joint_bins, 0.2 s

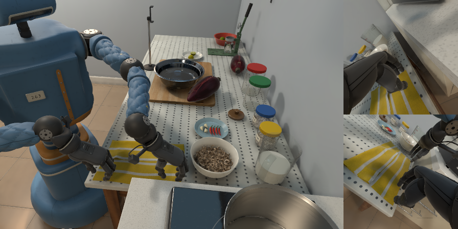R joints 90 22 -80 90 -114 60 -159, 606 10 44, 0 0 -100, 65 76 0, 29, tips 17 24 123, 26 69 125, 6 70 125, -15 70 121. L joints 100 7 -94 42 56 -82 86, 768 180 42, -2 -1 -100, -68 -73 2, 29, tips 16 -24 124, 26 -70 124, 6 -70 125, -15 -70 121. Torso joints 215. Camera 1110 -119 647, -60 52 -61, 64 77 3

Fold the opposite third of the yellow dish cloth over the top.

124 128 126 126 124 124 129 78 128 128 128 128 128 128 128 128 128 128 128 128 123 124 128 120 126 133 127 76 128 128 128 128 128 128 128 128 128 128 128 128 128
